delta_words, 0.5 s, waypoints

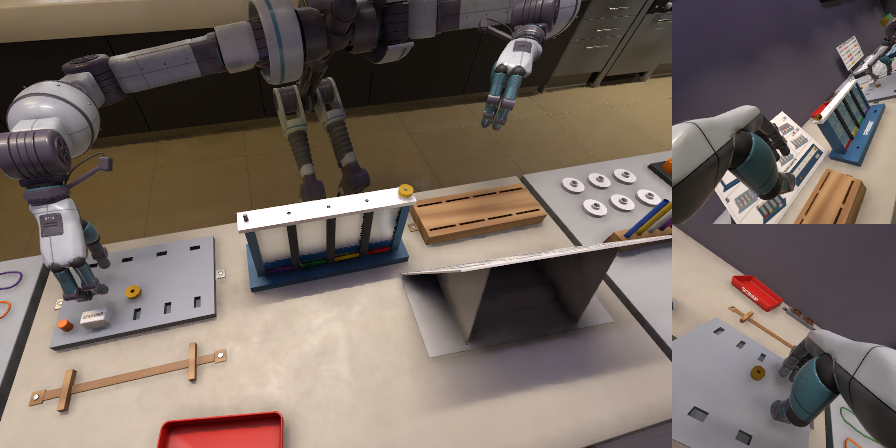R -471 613 356, 1 100 -3, 24 -3 -97, 44, tips 22 26 153, 30 90 155, 6 90 154. L 349 426 651, -17 89 -42, 34 45 83, 31, tips 21 -32 153, 30 -83 155, 6 -84 155. Camera 669, 2 78 63, 100 -2 0

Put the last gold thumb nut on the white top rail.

R right 57 down 13 near 13 open 1t500500500i500500500m500500500 L right 0t500500500i500500500m500500500
